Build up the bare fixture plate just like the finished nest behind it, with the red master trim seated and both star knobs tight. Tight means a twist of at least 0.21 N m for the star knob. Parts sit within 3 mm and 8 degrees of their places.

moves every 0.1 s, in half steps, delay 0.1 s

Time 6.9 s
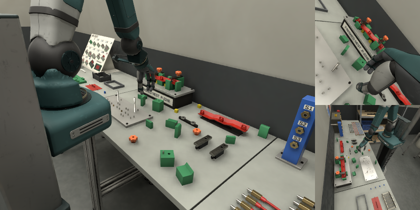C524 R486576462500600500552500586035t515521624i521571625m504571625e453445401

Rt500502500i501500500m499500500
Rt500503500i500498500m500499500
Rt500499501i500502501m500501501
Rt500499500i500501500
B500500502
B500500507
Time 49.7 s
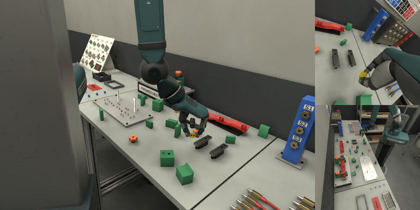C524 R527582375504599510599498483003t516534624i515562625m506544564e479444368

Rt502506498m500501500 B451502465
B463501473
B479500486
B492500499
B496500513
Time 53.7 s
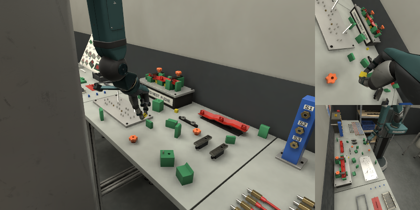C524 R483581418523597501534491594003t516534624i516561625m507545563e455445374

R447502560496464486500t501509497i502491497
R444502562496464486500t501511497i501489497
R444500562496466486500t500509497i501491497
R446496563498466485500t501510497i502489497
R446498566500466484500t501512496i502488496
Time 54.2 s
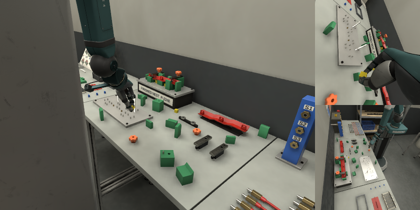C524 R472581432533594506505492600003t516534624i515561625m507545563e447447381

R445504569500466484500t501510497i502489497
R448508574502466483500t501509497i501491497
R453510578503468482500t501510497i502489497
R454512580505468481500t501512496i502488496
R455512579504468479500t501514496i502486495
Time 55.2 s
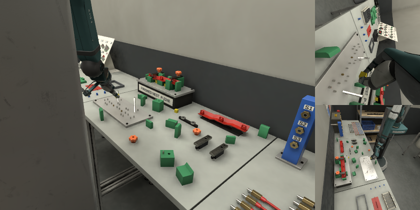C524 R451585473554576535449496586003t517535624i516561625m507545563e434463398

R458530587509474476500
R469550562507482484500
R483564531505492493500
R493556508
R497536499502498499500
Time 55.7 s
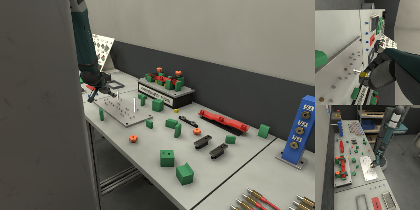C524 R444596489558566548436500577003t517535624i516561625m507545563e431479407

R497520499t501509497i501490497
R499514498500500500500t500505499i500494498
hold
hold
R500500500t501507498m500500501
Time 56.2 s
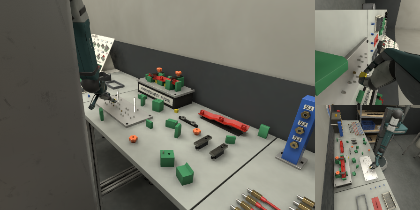C524 R444600489558566548436500577004t516533624i516561625m507545563e431482408

hold
hold
hold
hold
R501500497
hold
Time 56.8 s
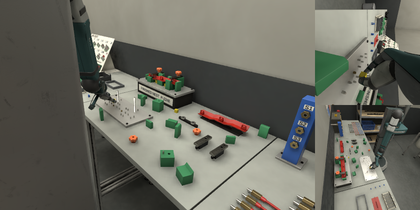C524 R444600489558566548436500577004t517534624i515561625m507545563e431482408

hold
hold
R498502501
R497506499498500501500
R496508500496500500500
R496508500
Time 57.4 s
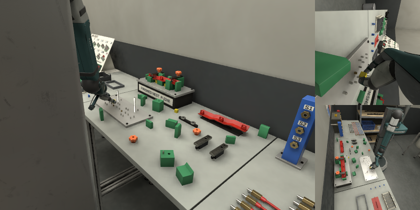C524 R444601488558566548436501577004t517534624i515561625m507545563e431482408

R496510500498500501500
R497510499
R500508500
Rt499506498
hold
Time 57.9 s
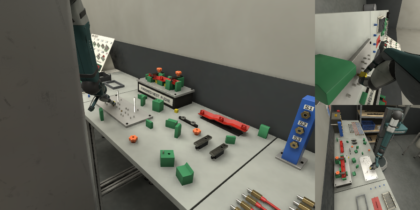C524 R443603488557567547436501577004t517534624i515561625m507545563e431484408

hold
hold
R497502499
R497504499
R500504500
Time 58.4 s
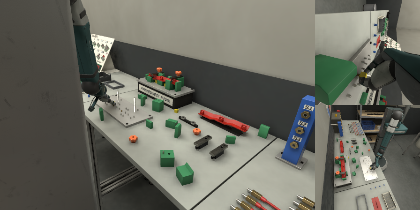C524 R443604488557567547436501577004t516534624i515561625m507545563e430484408

R501504502
R500504500
hold
R499502498
R499504498
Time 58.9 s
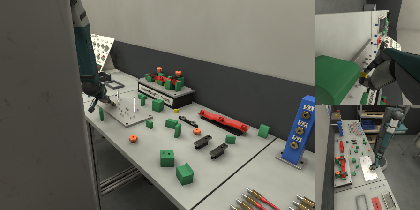C524 R443605488557567547436501577004t516534624i515561625m507545563e430485409

hold
R500504500
Rt502506499
R500504500
hold
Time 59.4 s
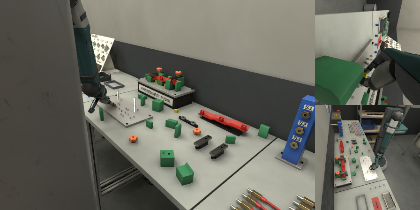C524 R443605488557567547436501577004t516534624i515561625m507545563e431486409

Rt502507498
Rt502509497i501492498
R499502498t502511497i502490497
Rt502512496i502489496m500500499
Rt502513496i502487496
Rt502515495i502486495
R499500498
hold
R499498498
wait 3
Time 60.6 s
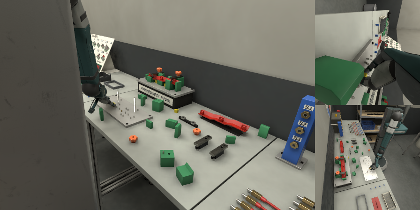C524 R443605488557567547436501577004t516534624i515561625m507545563e431486409

hold
Rt501507498i501493498
Rt500501500i500500501
Rt500498500i500502500
Rt500498500i500502500
Ri500501499
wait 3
R501492502
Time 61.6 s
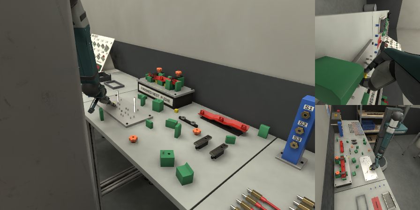C524 R443605488557567547436501577007t516532624i515564625m507545562e430486409

R501484502
R500468500i500499500
R502452496498502501500t500499500
R514436485497508506500t500497500i500501500m500500502
R528430472495516515500t500496500i500502500m500499507
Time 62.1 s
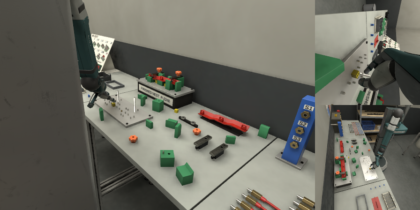C524 R444596487557569545437500578008t516531624i515563625m507545563e431477406

R539438464494522522500i500503501m500499505
R544452461493526525500t500497500i500503501m500499507
R547462461493528525500m500500505
R550464462493528525500t500498500i500502500m500500505
R551466461494528522500
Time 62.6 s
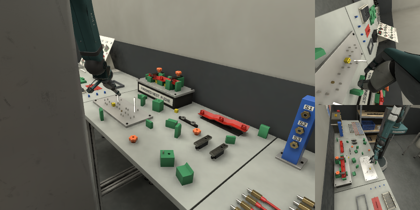C524 R454584477550582529457494590013t515527624i515567626m507543572e436462397

R551468461495530524500t500498500m500500502
R553474467497530523500
R552480475497530523500i500501500
R556486481499530522500
R559492487500530521500
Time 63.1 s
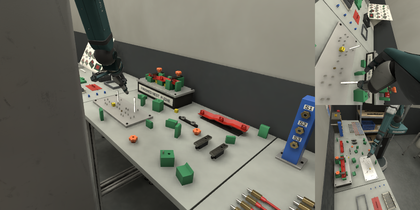C524 R466578469538591515484491598016t515525624i515569626m507543574e442455391

R561496490500532521500
R562500492500532521500
R562504495502532520500
R561504497504530519500
R562504499504530519500
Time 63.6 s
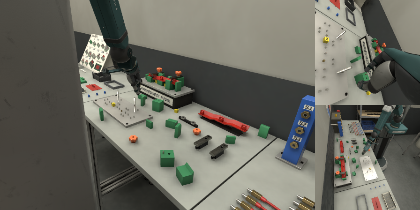C524 R481578467524597508513489598016t515525624i516569626m507543574e449456389

R563504498504532519500
R565502497504532519500
R564502495506532518500
R565506493506532518500
R565510493506532518500
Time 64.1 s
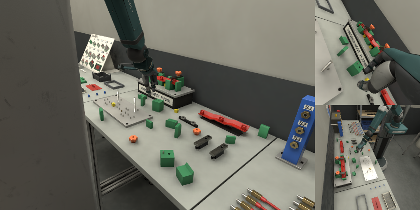C524 R496580467509599507542490590016t515525624i516569626m507543574e457460388

R565510497506532518500
R566510499506532518500
R572518505506532518500
R573530511507530517500
R573550523505526513500
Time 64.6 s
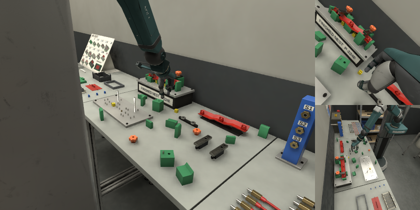C524 R513584468495599511567495574016t515525624i516569626m507543574e466468389

R566566534505518509500
R551572540
R535566540
R521546529502500499500
R514526520
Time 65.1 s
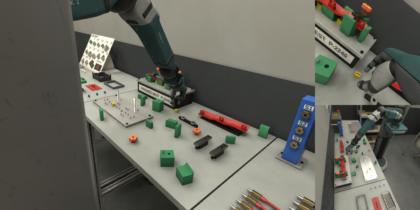C524 R524600477491599513573497568016t515525624i515569626m507543574e472490394

R509512511
R507508508
hold
hold
hold
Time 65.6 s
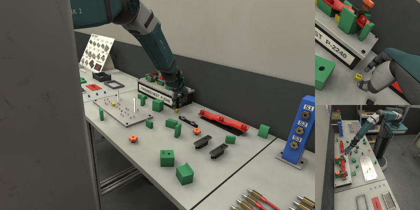C524 R526602479492599514573496568016t515525624i515569626m507543574e473494395

hold
R499504503
R499508505
R498510508500498500500
R498510508
R499510505
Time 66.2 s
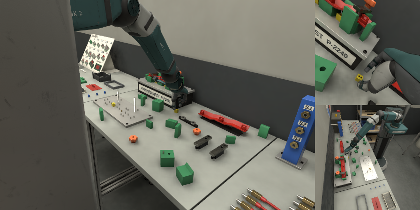C524 R525604480492599514572497569016t515525624i516569626m507543574e472496396

R499510505
R499510505
R498512504
R498510501
R500510500
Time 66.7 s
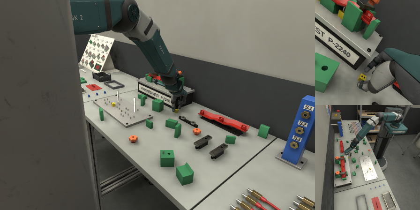C524 R525606481492599514572497569016t515525624i516569626m507543574e472499396

R500508500
R500506500
hold
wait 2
Rt500505500i500494500
hold
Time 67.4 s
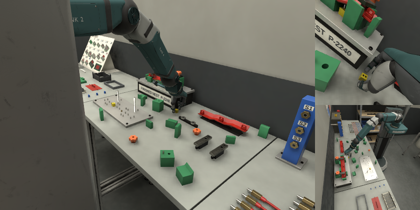C524 R525608481492599514572496569016t515525624i516569626m507543574e472500396

R502500499i500494500
Rt500504500i500494500
Ri500494500
Rt500504500i501493500
Rt500504500i501493500
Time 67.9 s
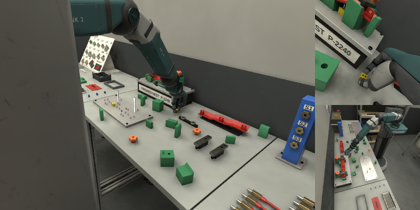C524 R525608481492599514572496569005t516532624i516560626m507543574e473500396

Rt500501500i501497499
Rt500506498i501492497m500500499
Rt501513496i502487495m500500497
Rt501517494i502485494
Rm500500497
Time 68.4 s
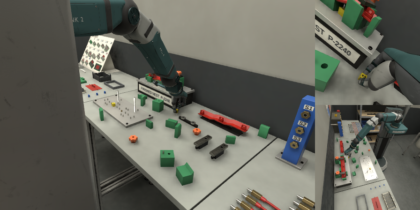C524 R525608481492599514572496569002t515532624i516556626m507543572e473500396

Ri503484494m500500497
Rm500500497
Rm500500497
hold
Rt502515495m500500497
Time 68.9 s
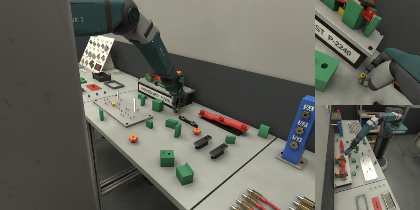C524 R525608481492599514572496569001t515534624i517557626m507543568e473500396

R500496500
R500488500m500500497
R502472496
R501454490
R501436474500502500500m500501498
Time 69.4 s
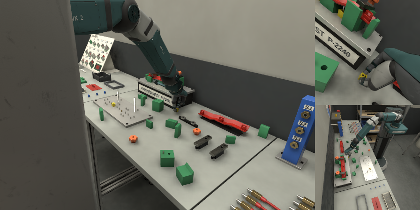C524 R526604481492599514572496569001t515533624i517557626m507543564e472495396

R500428456500504500500
R501430437500506500500
R499440422498506501500
R493456412498508501500
R490468407498508501500
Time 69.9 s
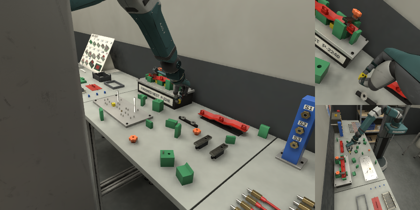C524 R526588466493599514575496566002t515533624i517557626m507544563e472473387

R488476408500508500500
R488480408500508500500
R486488404498510501500
R485494402498510501500
R487496401500510500500
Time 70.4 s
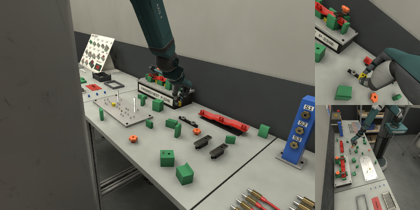C524 R522582443494599515580495559002t515533624i517557626m507544563e471458377

R486496404500512500500t503516495m500501500
R485498405498512501500
R484498408498512501500
R483500415500512500500
R486502423500510500500
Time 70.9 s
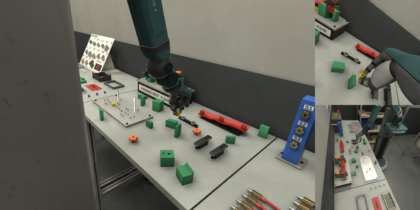C524 R518582419496599516586495551002t516534624i517557626m507545563e471451368

R489504441498508501500
R493504460498506501500
R497502479
hold
hold
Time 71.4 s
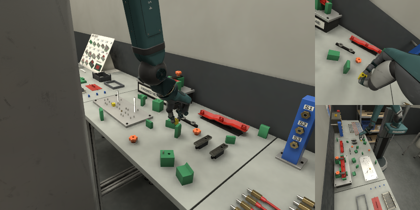C524 R516582408497599516589495546002t516534624i517557626m507545563e471449365

hold
hold
B501500501
B508500504
B523500510
B539501517
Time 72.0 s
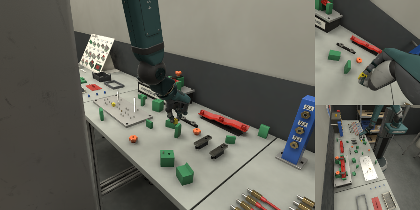C524 R513582411496599516588495547002t516534624i517557626m507545563e469449369

B551501523
B557501526
B557501525
B551501524
B540501519
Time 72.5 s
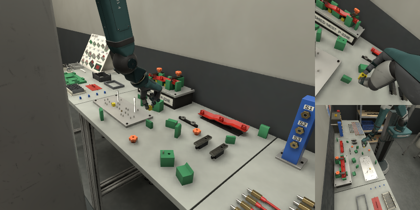C524 R487582440495599515584495555002t516534624i517557626m507545563e447449393

B525500512
B513500504
B513500499
B526500497
B542500495
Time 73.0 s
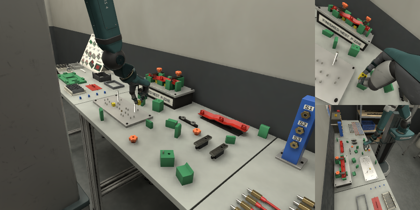C524 R479582449495599516583495556002t516534624i517557626m507545563e439449402

B554500493
B559500492
B559500492
B552500493
B542500495
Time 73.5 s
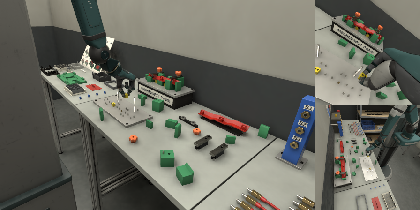C524 R462582469495599515584495554002t516534624i517557626m507545563e422449422

B527500497
hold
hold
hold
hold
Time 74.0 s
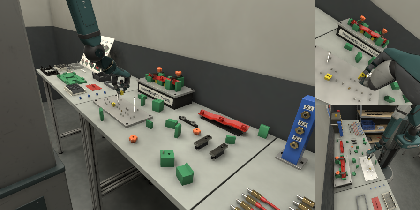C524 R459582473495599516584495554002t516534624i517557626m507545563e418449427

hold
hold
hold
R497514499
R495530499501498497500
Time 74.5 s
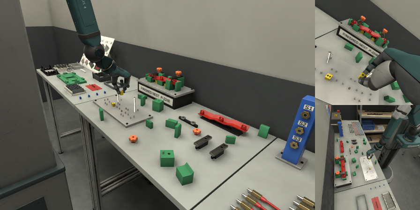C524 R458583474495599516584495554002t516534624i517557626m507545563e418449428

R495546499
R495554499502498496500
R495556499
R496550500
R500534500
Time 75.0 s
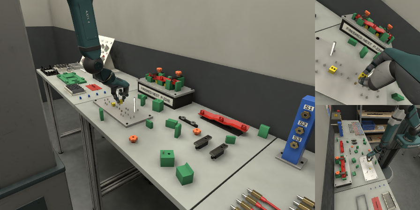C524 R457597474497599517583493555002t516534624i517557626m507545563e424460434

R502522499
R502514499
R500512500
R500510500
R500510500
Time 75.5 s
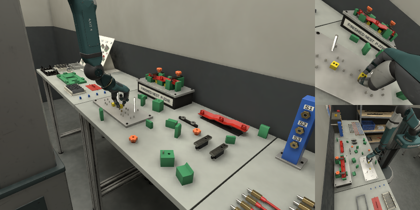C524 R457600474497599517583493555002t516534624i517557626m507545563e426464436

R500508500
R500508500
hold
R500502500
hold
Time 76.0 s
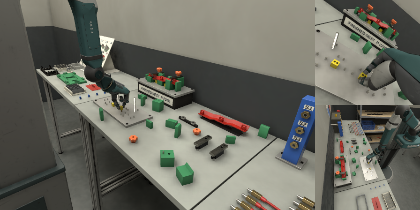C524 R457602474497599517583493555002t516534624i517557626m507545563e426465436

hold
R500500500
R503504501498498501500
R503506501
R503506501
R502502499500500500500
R500500500
R500500500
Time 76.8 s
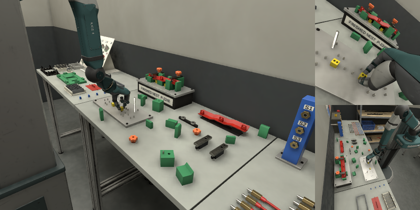C524 R458603474497599516583494555002t516534624i517557626m507545563e427466436

hold
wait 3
R498502501
hold
R500504500
R499504498
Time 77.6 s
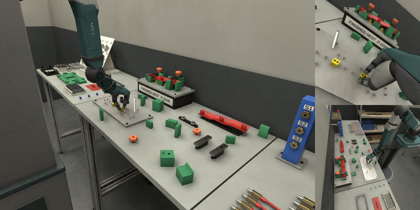C524 R457603474497599516583494555002t516534624i517557626m507545563e427467437

R499504498
R499504498
R500504500
R500504500
R500504500
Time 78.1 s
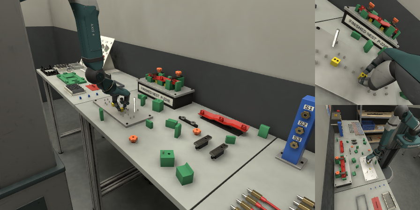C524 R457604474497599516583494555002t516534624i517557626m507545563e427468437

R501504502
hold
R500504500
hold
R500504500
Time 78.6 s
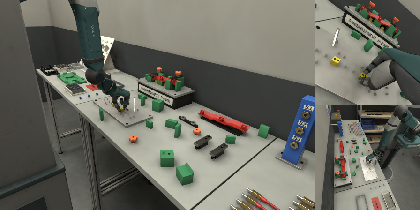C524 R458605474497599516583494555002t517534624i517557626m507545563e427468437

hold
hold
hold
R500502500
R498500501
R499498498
hold
hold
R500498500
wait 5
R500496500
hold
R499496498
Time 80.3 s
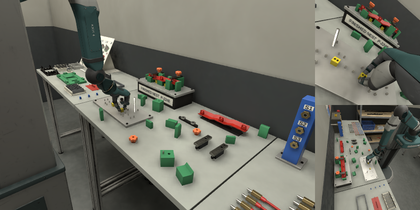C524 R458604474497599516583494555002t517534624i517557626m507545563e427468437

hold
R500500500
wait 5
Rt502514496
Rt501507498i501492497
Rt500499500i500501500
Rt500498500i500503500
